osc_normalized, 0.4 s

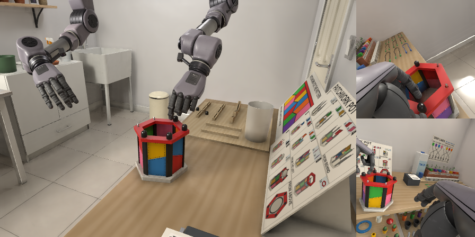R 349 12 183, -16 43 -89, 63 73 24, 96, tips 15 -12 123, 26 105 124, 5 106 125, -16 106 122, -40 102 103. L 256 338 160, 1 -21 -98, -100 0 -1, 14, tips 15 -26 124, 22 -67 126, 5 -43 74, -11 -40 66, -27 -38 59. Base. Camera 865 595 426, -85 -35 -39, -39 92 2

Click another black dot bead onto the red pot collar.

[0.000, 0.000, 0.000, 0.000, 0.000, 0.000, -1.00, 0.000, 0.000, 0.000, 0.000, 0.000, 0.000, 0.000, 0.000, 0.000, 0.000, 0.000, 0.000, 0.000, 0.000, 0.000, -0.035, -0.028, 0.143, 0.282, 0.016, -0.002, 0.69, 0.000, 0.000, 0.000, 0.000, 0.000, 0.000, 0.000, 0.000, 0.000, 0.000, 0.000, 0.000, 0.000, 0.000, 0.000, 0.000, 0.000, 0.000]
